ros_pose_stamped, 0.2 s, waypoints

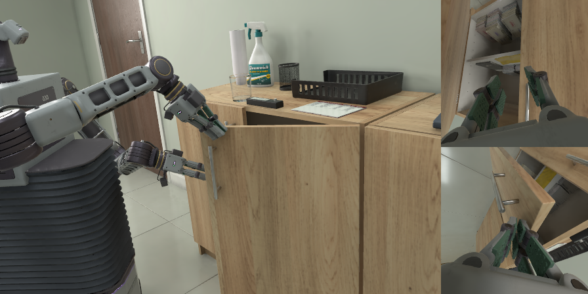R 695 -119 794, 61 14 -78, 38 81 44, 5. L 608 66 595, 85 26 -45, -42 86 -30, 50. Camera 850 -1162 1091, -13 94 -31, 99 11 -11
right_pose: {position: {x: 0.6954, y: -0.1190, z: 0.7940}, orientation: {x: 0.261, y: 0.907, z: 0.159, w: 0.290}}
right_gripper: {position: 0.0046}
left_pose: {position: {x: 0.6083, y: 0.0663, z: 0.5949}, orientation: {x: -0.267, y: 0.808, z: -0.011, w: 0.525}}
left_gripper: {position: 0.0497}

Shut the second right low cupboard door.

right_pose: {position: {x: 0.7068, y: -0.0739, z: 0.7932}, orientation: {x: 0.233, y: 0.911, z: 0.175, w: 0.290}}
right_gripper: {position: 0.0073}
left_pose: {position: {x: 0.6083, y: 0.0661, z: 0.5945}, orientation: {x: -0.267, y: 0.808, z: -0.011, w: 0.524}}
